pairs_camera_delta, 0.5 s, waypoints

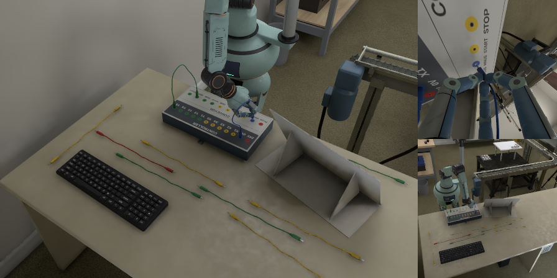R 175 -111 1560, 63 42 65, 70 -68 -23, 8, tips 0 -18 147, 11 -3 142, -6 -4 140. Base. Camera 1147, 0 -70 -71

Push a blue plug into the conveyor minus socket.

position x=-1 y=+5 z=+5 rotation rx=+0.0 ry=+0.0 rz=+0.1 grip=+2 thumb thumb_x=+0 thumb_y=+2 thumb_z=-1 index index_x=-19 index_y=-3 index_z=-11 middle middle_x=+16 middle_y=-2 middle_z=-11 | base forward=+0 left=+0 turn_left=+0.0
